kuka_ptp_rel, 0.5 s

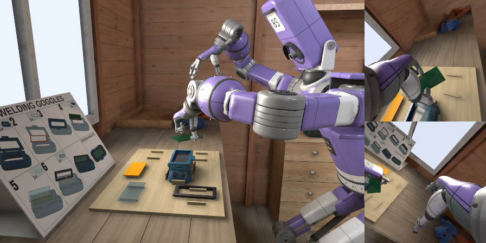R joints 145 54 -65 113 -94 104 -124, 478 -200 304, 0 0 -100, 100 0 0, 96, tips 15 -12 123, 21 106 124, 4 106 125, -13 107 122. L joints 126 41 -87 103 89 -52 12, 548 21 98, -2 -12 -99, -61 79 -8, 28, tips 17 -18 107, 16 -78 108, 6 -45 63, -10 -42 56. Torso joints 306. Camera 502 907 365, 7 -97 -23, -100 -7 0

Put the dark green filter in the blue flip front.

L: PTP_REL {A1 2.17, A2 6.29, A3 -2.05, A4 9.31, A5 -18.60, A6 -5.06, A7 28.38}
L: GRIP(13.2)
L: SET_ring({ring_x 0.0, ring_y -1.1, ring_z 0.1})
